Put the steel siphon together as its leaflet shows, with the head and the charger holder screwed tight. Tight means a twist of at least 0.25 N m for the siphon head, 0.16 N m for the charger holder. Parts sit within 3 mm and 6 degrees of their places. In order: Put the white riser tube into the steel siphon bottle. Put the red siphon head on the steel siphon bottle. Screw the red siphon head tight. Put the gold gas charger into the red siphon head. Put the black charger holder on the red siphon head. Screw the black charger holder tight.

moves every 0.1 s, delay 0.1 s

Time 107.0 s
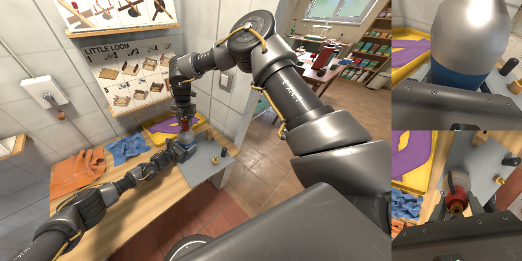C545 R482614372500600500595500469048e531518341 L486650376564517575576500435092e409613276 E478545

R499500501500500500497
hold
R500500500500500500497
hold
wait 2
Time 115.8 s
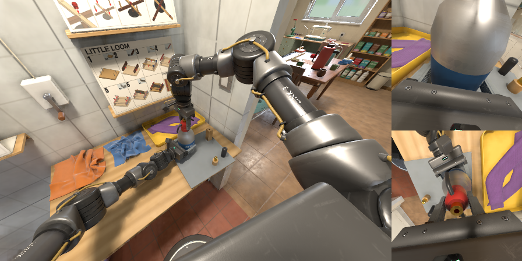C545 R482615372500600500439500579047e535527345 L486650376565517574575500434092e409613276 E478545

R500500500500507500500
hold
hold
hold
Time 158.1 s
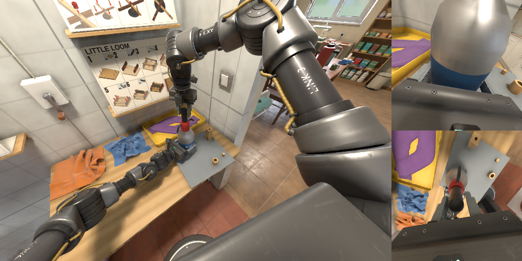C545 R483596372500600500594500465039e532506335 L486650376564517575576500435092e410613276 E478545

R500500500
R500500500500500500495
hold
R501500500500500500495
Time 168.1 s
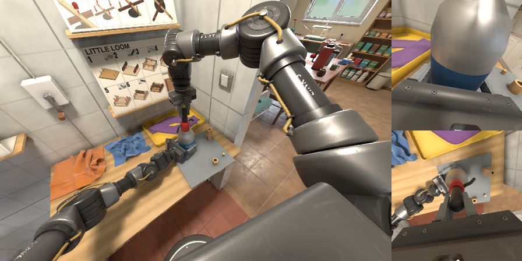C545 R482597372500600500585500553028e534514340 L486650376564517575576500435092e410613276 E478545

R500503500500522500500
R500503500500522500500
R500503500500520500500
R500503500499514500500
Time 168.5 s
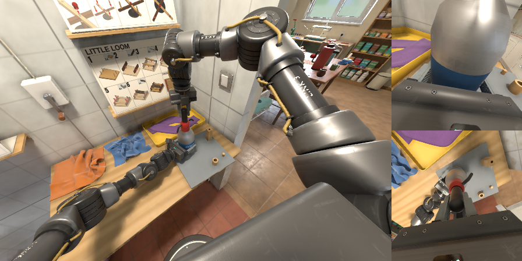C545 R482597372500600500597500524028e535517341 L486650377564517575576500435092e410613276 E478545

Re499499499
hold
hold
hold
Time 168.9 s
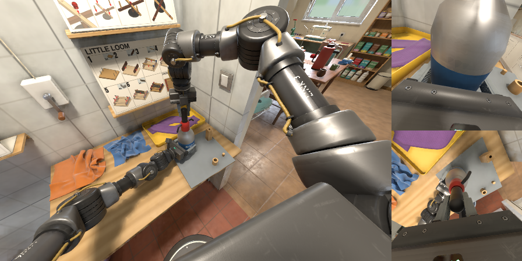C545 R482597372500600500598500518028e535516341 L486650377564517575576500435092e410613276 E478545

R500503500500499500515
hold
hold
hold
hold
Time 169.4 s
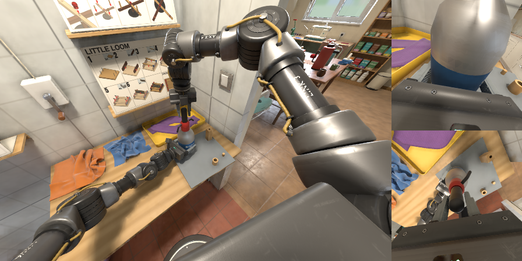C545 R482597372500600500598500519043e535516341 L486650376564517575576500435092e409613276 E478545

R500499500
hold
R500498500
R500499500500497500500
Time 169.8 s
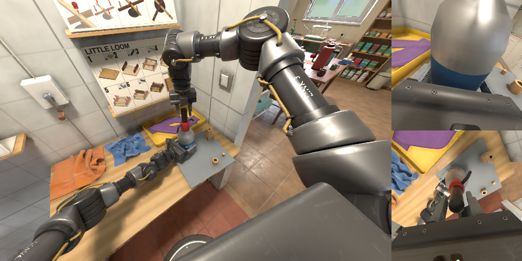C545 R482597372500600500598500519043e535516341 L486650376564517575576500435092e409613276 E478545

R500499500500492500500
R500501500500479500500e498493497
R500501501500461500500
R500501501500446500500
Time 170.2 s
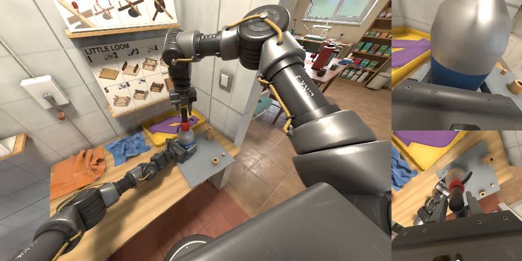C545 R482597372500600500593500536043e534514340 L486650376564517575576500435092e410613276 E478545

R500500501500441500500
R500500500500440500500
R500500500500440500500
R500500500500439500500e498495497
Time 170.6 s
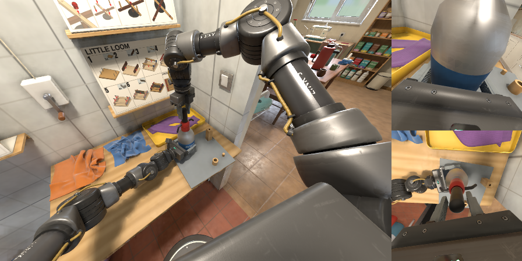C545 R482597372500600500551500586043e534511339 L486650376564517575576500435092e410613276 E478545

R500500500500439500500e499500500
R500500501500439500500e500502501
R500500501500440500500
R500500500500440500500e500500500
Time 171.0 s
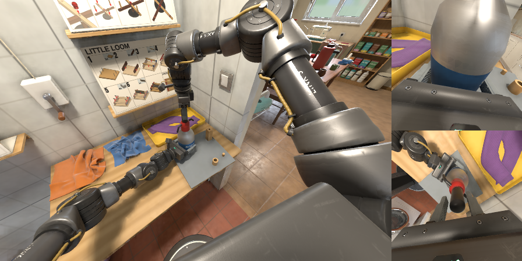C545 R482597372500600500464500593043e533510338 L486650376564517575576500435092e410613275 E478545

R500500500501440500500
R500500501500440500500e501502501
R501501501500439500500e501502501
R500500501500440500500
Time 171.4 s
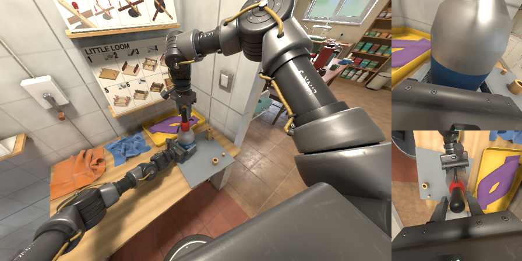C545 R482597372500600500413500549043e533510338 L486650376564517575576500435092e410613276 E478545

R500501500500440500500e501500500
R500500500500440500500e500501501
R500500500500440500500e501501501
R500500501500439500500e501500500
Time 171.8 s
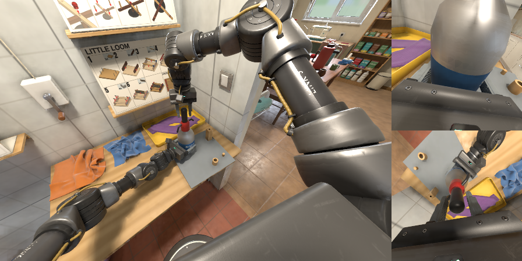C545 R482597372500600500407500462043e533510338 L486650376564517575576500435092e410613276 E478545

R500500500500439500500e500501500
R500500500500440500500e500501500
R500501500500440500500e500501500
R499500500500440500500
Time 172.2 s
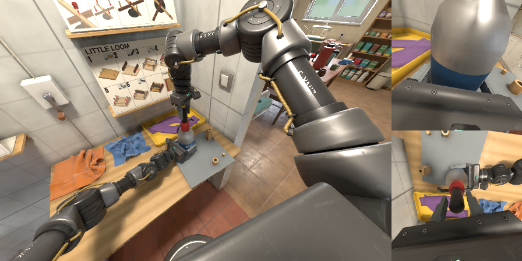C545 R483597372500600500462500407043e533510338 L486650376564517575576500435092e410613276 E478545

R500500500500439500500e500500500
R500500500500439500500
R500500500500440500500e501501501
R501500500500440500500
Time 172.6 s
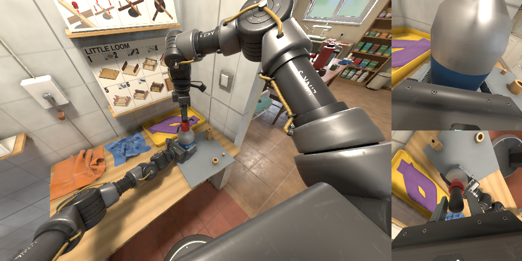C545 R483597372500600500541500409043e533509337 L486650376564517575576500435092e409613276 E478545

R500500500499440500500
R500500500500449500500
R499500500500464500500
R500500500500481500500
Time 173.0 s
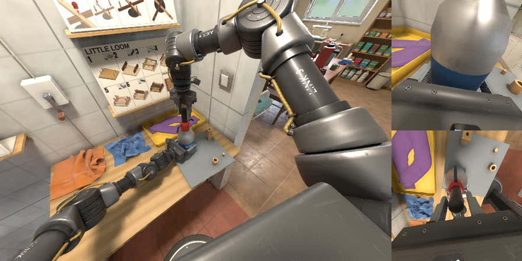C545 R482597372500600500591500459043e532507336 L486650376564517575576500435092e410613276 E478545

hold
hold
hold
R500501500500500500495
hold
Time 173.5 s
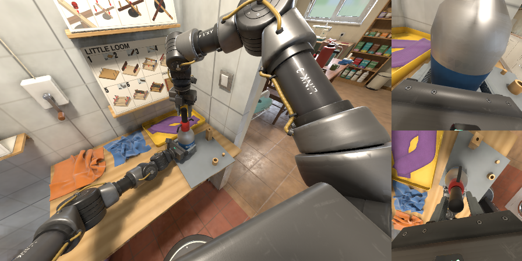C545 R483597372500600500595500469043e532506335 L486650376564517575576500435092e410613276 E478545

hold
R500500501500501500495
hold
R500500500500500500495
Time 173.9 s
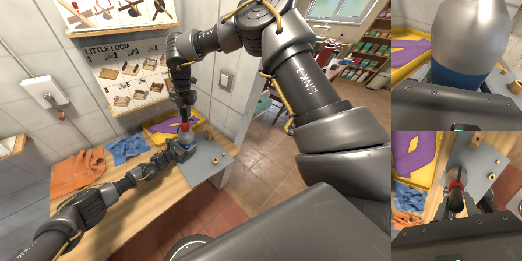C545 R483597372500600500595500468033e532506335 L486650376564517575576500435092e410613276 E478545

hold
R500500500500500500495
hold
R500500500500500500495
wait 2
R500500500500507500500
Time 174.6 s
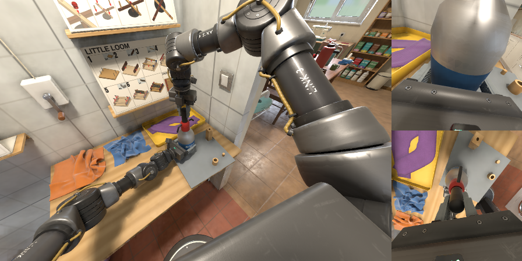C545 R482597372500600500595500468028e532506335 L486650376564517575576500435092e410613276 E478545

R500500500500515500500
R500500500500520500500
R500500500500520500500
R501501500500520500500
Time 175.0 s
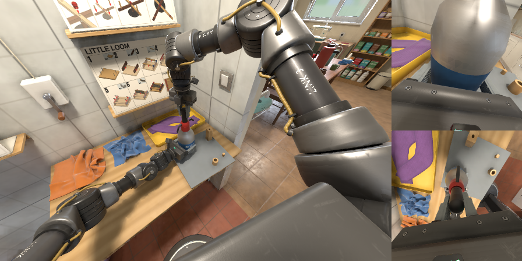C545 R482597372500600500587500451028e532508336 L486650376564517575576500435092e410613275 E478545

R501501500500520500500
R501501500500521500500
R500501500500521500500
R500501500500520500500
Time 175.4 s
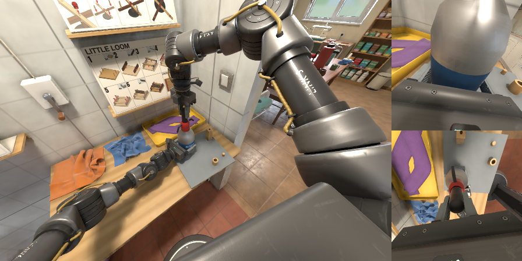C545 R482597372500600500571500430028e533509337 L486650376564517575576500435092e410613276 E478545

R500501500500520500500
R501501500500520500500
R501502500500520500500
R501502500500520500500
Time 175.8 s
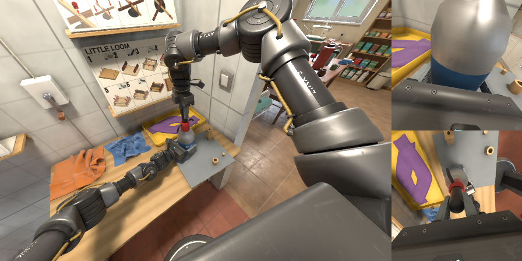C545 R482597372500600500550500413028e534511338 L486650376564517575576500435092e410613276 E478545

R501502500500519500500
R501502500500513500500
hold
hold
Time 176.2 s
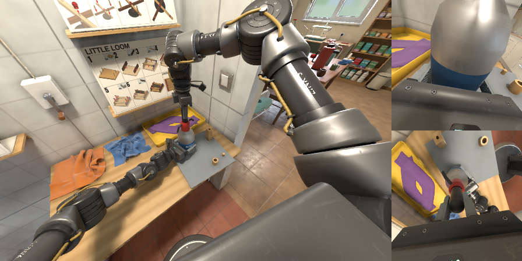C545 R482597372500600500531500405028e534512339 L486650376564517575576500435092e410613276 E478545

hold
R500502500500507500500
R501502500500515500500
R501502500500520500500
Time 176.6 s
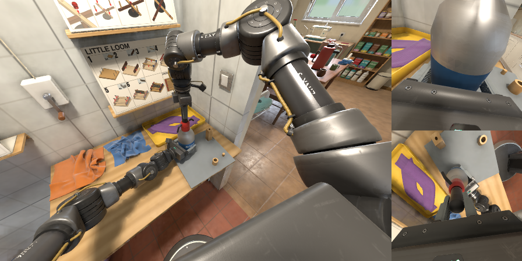C545 R482597372500600500525500403028e534513339 L486650376564517575576500435092e410613276 E478545

R501502500500520500500
R500502500500520500500
R500502500500520500500
R500502500500521500500
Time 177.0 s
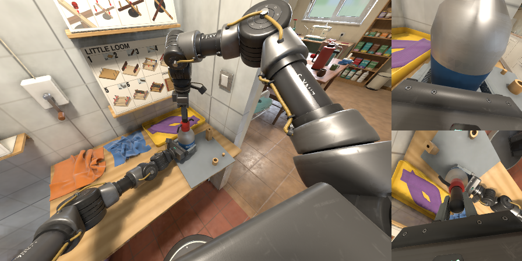C545 R482597372500600500498500400028e535514340 L486650376564517575576500435092e410613276 E478545

R500502500500521500500e500500500
R500502500500521500500
R500502500500520500500e499498499
R500502500500520500500
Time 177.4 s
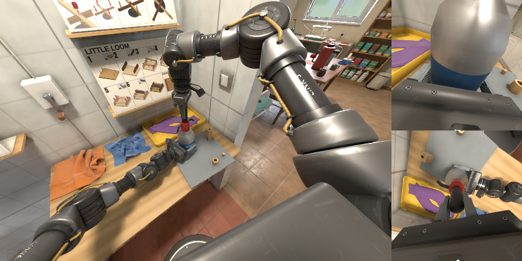C545 R482597372500600500471500404028e535514340 L486650376564517575576500435092e410613276 E478545

R500502500500520500500
R501502500500521500500e501501501
R501502500500520500500
R501502500500513500500e500497499
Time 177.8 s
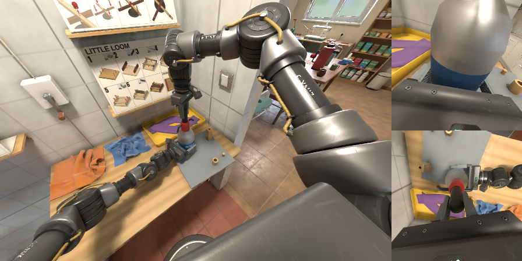C545 R482597372500600500446500416028e535515340 L486650376564517575576500435092e410613276 E478545

hold
hold
hold
R501502500500508500500
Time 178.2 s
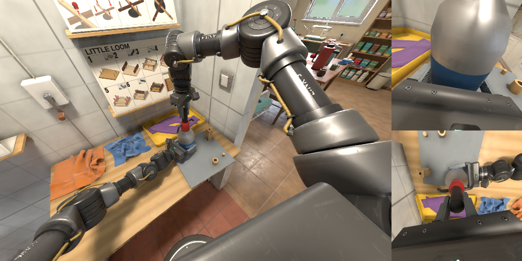C545 R482598372500600500439500420028e535514340 L486650376564517575576500435092e410613276 E478545

R500502500500515500500
R500502500500520500500
R500502500500520500500e499501500
R500502500500521500500
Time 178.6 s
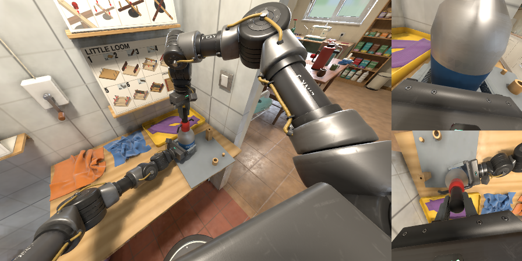C545 R482598372500600500425500434028e535515340 L486650376564517575576500435092e410613276 E478545

R500502500500521500500e499499499
R501503500500521500500
R501503499500520500500
R501503499500520500500e500500501
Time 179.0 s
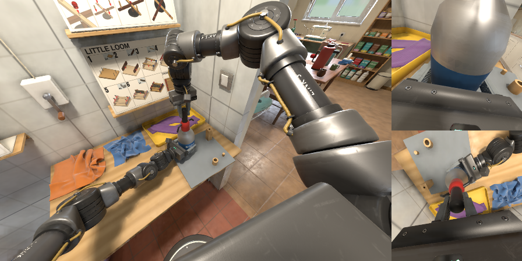C545 R482597372500600500410500457028e535515340 L486650376564517575576500435092e410613276 E478545

R500503499500520500500
R500503500500521500500e498499500
R500503500499521500500
R500503500499521500500
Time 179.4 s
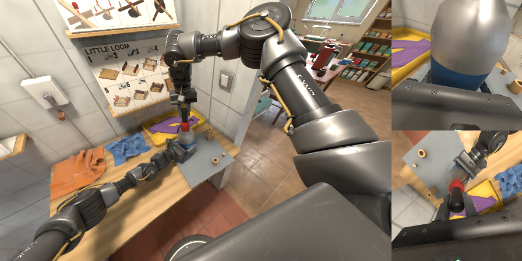C545 R482598372500600501402500483028e535515340 L486650377564517575576500435092e410613276 E478545

R500503500500519500500e499501500
R500503499500513500500
hold
hold
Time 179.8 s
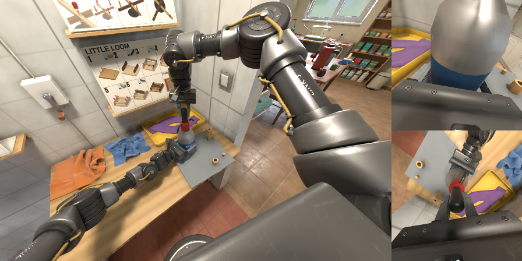C545 R482597372500600501400500504028e535514340 L486650377564517575576500435092e410613276 E478545

hold
R500503500499507500500
R500503500500515500500
R501503500500520500500e499501501
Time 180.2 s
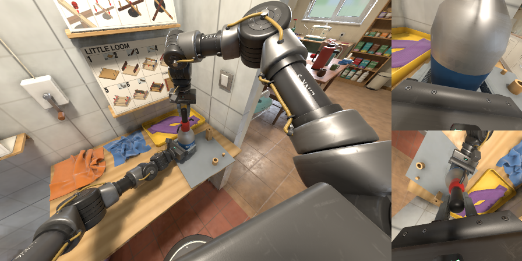C545 R482597372500600500401500510028e535515341 L486650376564517575576500435092e410613276 E478545

R501503499500520500500
R500503499500521500500e499498499
R500503500500521499500
R500502500499520499500
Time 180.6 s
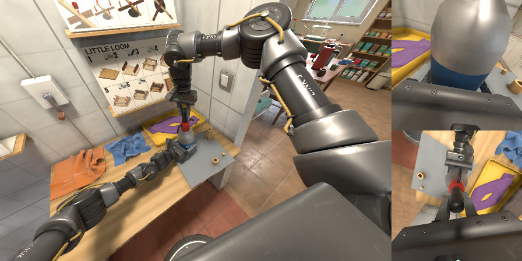C545 R482597372500600501407499537028e535514340 L486650376564517575576500435092e409613276 E478545

R500502500499520500500e499501501
R500502500500521500500
R500502499500521500500e499499500
R500502499500521500500
